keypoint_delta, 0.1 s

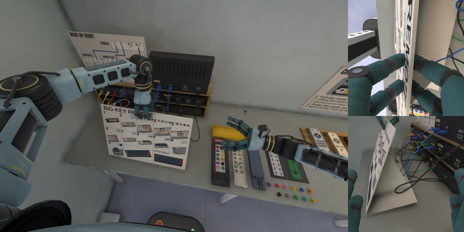R 223 515 316, -89 17 41, 42 0 91, 112, tips 19 -66 131, 19 66 131, -19 67 131, -19 -66 131. L -127 496 389, -5 96 -27, 16 28 95, 0, tips 19 6 130, 19 -7 130, -19 -8 128, -19 5 131. Base. Head 9 52. Camera 1550, 0 79 62, 100 0 0

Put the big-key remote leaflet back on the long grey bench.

R500500500500500500500500500i500500500m500500500r500500500 L501500507501501505500499496t501486493i499528481m500524484r500473482 B500500500
